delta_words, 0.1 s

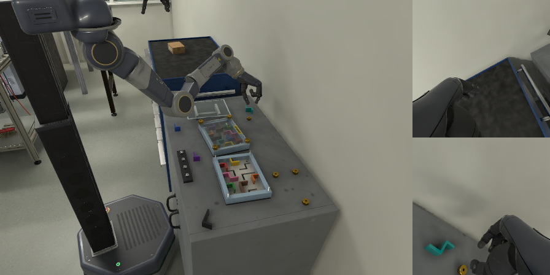R 200 562 1014, 11 97 -21, 99 -10 4, 11, tips 15 28 125, 15 65 125, 6 43 74, -10 40 66, -21 39 60. L -233 260 1326, 0 100 0, -90 0 -45, 96, tips 15 12 123, 21 -106 124, 4 -106 125, -13 -107 122, -28 -104 102. Base. Camera 643, 0 60 80, 100 0 0

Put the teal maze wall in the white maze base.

R right 7 down 19 away 28 tipnear 2 tipright 1 close 1t500501499i500500500m500500500l500500499 L right 0 B500500500
